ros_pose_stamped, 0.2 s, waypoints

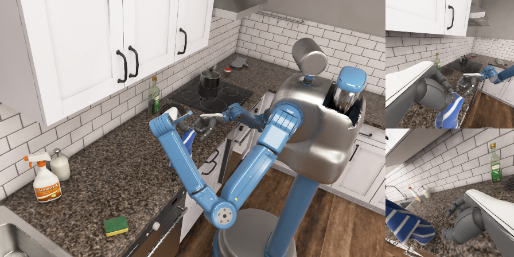R 502 196 1065, 0 85 -53, 100 1 1, 16, tips 21 41 177, 30 95 178, 1 62 105, -15 57 94, -30 56 85. L 475 400 1244, -29 -61 -74, -79 59 -17, 0, tips 21 -57 175, 23 -77 177, 9 -64 89, -15 -61 80, -31 -59 73. Camera -61 1424 2037, 36 -74 -56, -86 -50 11
right_pose: {position: {x: 0.5020, y: 0.1962, z: 1.0653}, orientation: {x: -0.614, y: -0.622, z: -0.344, w: 0.343}}
right_gripper: {position: 0.0157}
right_thumb: {thumb_x: 0.0213, thumb_y: 0.0415, thumb_z: 0.1766}
right_index: {index_x: 0.0302, index_y: 0.0952, index_z: 0.1778}
right_middle: {middle_x: 0.0013, middle_y: 0.0618, middle_z: 0.1053}
right_ring: {ring_x: -0.0149, ring_y: 0.0569, ring_z: 0.0942}
right_little: {little_x: -0.0305, little_y: 0.0555, little_z: 0.0847}
left_pose: {position: {x: 0.4749, y: 0.3998, z: 1.2442}, orientation: {x: 0.392, y: -0.846, z: 0.231, w: 0.278}}
left_gripper: {position: 0.0000}
left_thumb: {thumb_x: 0.0214, thumb_y: -0.0569, thumb_z: 0.1752}
left_index: {index_x: 0.0234, index_y: -0.0765, index_z: 0.1772}
left_middle: {middle_x: 0.0094, middle_y: -0.0639, middle_z: 0.0890}
left_ring: {ring_x: -0.0148, ring_y: -0.0610, ring_z: 0.0796}
left_little: {little_x: -0.0313, little_y: -0.0592, little_z: 0.0727}

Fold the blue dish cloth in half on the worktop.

right_pose: {position: {x: 0.5183, y: 0.2032, z: 1.0769}, orientation: {x: -0.564, y: -0.670, z: -0.314, w: 0.365}}
right_gripper: {position: 0.0151}
right_thumb: {thumb_x: 0.0212, thumb_y: 0.0416, thumb_z: 0.1765}
right_index: {index_x: 0.0292, index_y: 0.0922, index_z: 0.1778}
right_middle: {middle_x: 0.0007, middle_y: 0.0622, middle_z: 0.1058}
right_ring: {ring_x: -0.0148, ring_y: 0.0568, ring_z: 0.0942}
right_little: {little_x: -0.0300, little_y: 0.0554, little_z: 0.0840}
left_pose: {position: {x: 0.4741, y: 0.3984, z: 1.2508}, orientation: {x: 0.343, y: -0.867, z: 0.215, w: 0.291}}
left_thumb: {thumb_x: 0.0256, thumb_y: -0.0911, thumb_z: 0.1598}
left_index: {index_x: 0.0303, index_y: -0.0415, index_z: 0.1592}
left_middle: {middle_x: 0.0093, middle_y: -0.0640, middle_z: 0.0895}
left_ring: {ring_x: -0.0142, ring_y: -0.0607, ring_z: 0.0794}
left_little: {little_x: -0.0305, little_y: -0.0587, little_z: 0.0733}
